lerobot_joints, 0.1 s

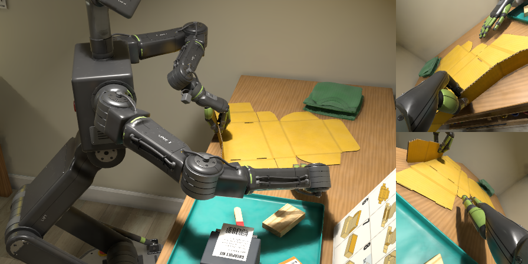R joints 74 56 -83 62 135 -68 -84, 541 -320 828, 5 20 -98, 26 94 21, 29, tips 55 104 74, 27 143 97, 4 153 102, -18 145 97, -40 123 85. L joints 91 20 -97 133 45 -94 103, 370 -3 892, 10 -1 -100, -98 18 -10, 0, tips 15 -38 124, 18 -50 125, 5 -50 125, -13 -49 121, -28 -49 110. Torso joints 345. Base. Camera 67 -1422 1732, 14 85 -50, 98 -17 -2
{"right_j1.pos": 73.9, "right_j2.pos": 55.7, "right_j3.pos": -83.1, "right_j4.pos": 61.7, "right_j5.pos": 134.8, "right_j6.pos": -67.6, "right_j7.pos": -83.7, "right_grip.pos": 31, "right_thumb_x.pos": 55.1, "right_thumb_y.pos": 103.8, "right_thumb_z.pos": 74.3, "right_index_x.pos": 26.6, "right_index_y.pos": 143.1, "right_index_z.pos": 96.6, "right_middle_x.pos": 4.1, "right_middle_y.pos": 153.3, "right_middle_z.pos": 101.9, "right_ring_x.pos": -17.9, "right_ring_y.pos": 144.9, "right_ring_z.pos": 97.5, "right_little_x.pos": -40.1, "right_little_y.pos": 122.7, "right_little_z.pos": 84.7, "left_j1.pos": 91.4, "left_j2.pos": 20.4, "left_j3.pos": -97.4, "left_j4.pos": 133.1, "left_j5.pos": 44.6, "left_j6.pos": -94.1, "left_j7.pos": 103.0, "left_grip.pos": 0, "left_thumb_x.pos": 14.6, "left_thumb_y.pos": -37.9, "left_thumb_z.pos": 123.7, "left_index_x.pos": 17.7, "left_index_y.pos": -50.3, "left_index_z.pos": 125.4, "left_middle_x.pos": 4.7, "left_middle_y.pos": -50.0, "left_middle_z.pos": 125.1, "left_ring_x.pos": -13.0, "left_ring_y.pos": -48.8, "left_ring_z.pos": 121.1, "left_little_x.pos": -27.9, "left_little_y.pos": -49.2, "left_little_z.pos": 109.5, "t1.pos": 345.3, "forward.pos": 0.0, "left.pos": 0.0, "turn_left.pos": 0.0}

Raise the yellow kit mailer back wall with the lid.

{"right_j1.pos": 74.1, "right_j2.pos": 53.5, "right_j3.pos": -82.6, "right_j4.pos": 56.5, "right_j5.pos": 135.1, "right_j6.pos": -70.6, "right_j7.pos": -86.0, "right_grip.pos": 31, "right_thumb_x.pos": 55.1, "right_thumb_y.pos": 103.8, "right_thumb_z.pos": 74.3, "right_index_x.pos": 26.8, "right_index_y.pos": 143.1, "right_index_z.pos": 97.1, "right_middle_x.pos": 4.1, "right_middle_y.pos": 153.5, "right_middle_z.pos": 101.7, "right_ring_x.pos": -17.7, "right_ring_y.pos": 144.6, "right_ring_z.pos": 97.6, "right_little_x.pos": -40.1, "right_little_y.pos": 122.7, "right_little_z.pos": 84.6, "left_j1.pos": 92.5, "left_j2.pos": 21.5, "left_j3.pos": -95.2, "left_j4.pos": 133.0, "left_j5.pos": 48.1, "left_j6.pos": -92.7, "left_j7.pos": 100.4, "left_grip.pos": 0, "left_thumb_x.pos": 15.7, "left_thumb_y.pos": -60.6, "left_thumb_z.pos": 113.9, "left_index_x.pos": 19.6, "left_index_y.pos": -34.6, "left_index_z.pos": 118.5, "left_middle_x.pos": 4.1, "left_middle_y.pos": -44.6, "left_middle_z.pos": 122.1, "left_ring_x.pos": -12.4, "left_ring_y.pos": -48.1, "left_ring_z.pos": 120.9, "left_little_x.pos": -27.9, "left_little_y.pos": -49.2, "left_little_z.pos": 109.5, "t1.pos": 345.3, "forward.pos": 0.1, "left.pos": 0.0, "turn_left.pos": 0.0}
